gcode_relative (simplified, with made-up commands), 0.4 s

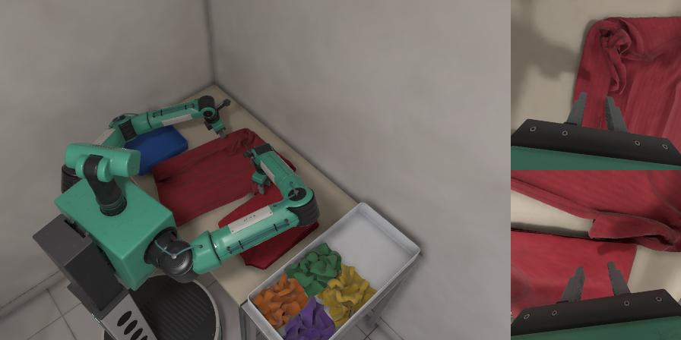R 603 -166 108, 1 -5 -100, 99 12 0, 40. L 725 187 103, 26 -6 -96, -37 -93 -5, 31. Base. Camera -226 -774 1543, 48 38 -79, 62 -78 0

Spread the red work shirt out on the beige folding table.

T1 G91 G1 X1.5 Y43.1 Z-39.1 A2.3 B0.5 C-10.6 S39.7
T2 G91 G1 X-8.3 Y-49.6 Z-34.7 A-2.0 B0.6 C8.1 S25.4
